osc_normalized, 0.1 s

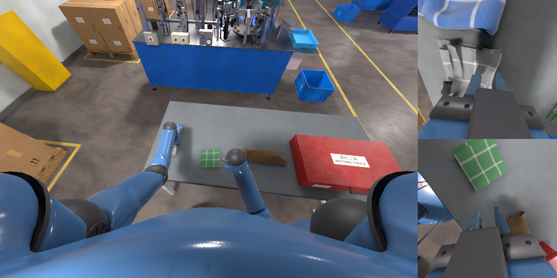R 411 -111 932, 30 1 -95, 90 -32 29, 33. L 580 239 814, 2 7 -100, -18 -98 -7, 28. Base. Head 0 58. Camera 99 0 1682, 53 0 -85, 0 -100 0

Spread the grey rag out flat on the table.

[0.000, 0.000, 0.000, 0.000, 0.000, 0.000, 0.31, 0.004, 0.009, 0.000, 0.000, 0.000, 0.000, 0.52, 0.000, 0.000, 0.000, 0.000, 0.000]
